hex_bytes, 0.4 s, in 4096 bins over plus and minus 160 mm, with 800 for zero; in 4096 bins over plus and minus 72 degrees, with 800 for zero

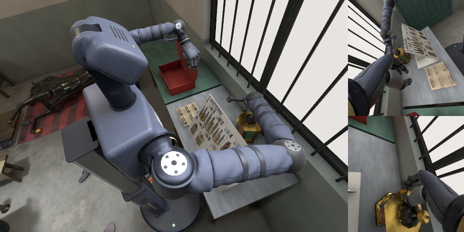R 293 780 582, 2 100 -6, 28 5 96, 14, tips 15 32 124, 24 60 125, 6 63 125, -10 40 62, -21 40 56. L 16 605 789, 4 100 -6, -52 7 85, 7, tips 16 -31 125, 16 -62 126, 7 -44 74, -10 -40 66, -21 -39 60. Base. Camera 1733, -11 79 60, 99 14 0

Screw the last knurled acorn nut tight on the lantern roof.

7F28067FD7FF7FAC3BFEC80A8337EF7FE7F47FC8027EE7F88028047CD7FC80E7DD800800800800800800EEF800800800800800800800800800800800800800800800800800800
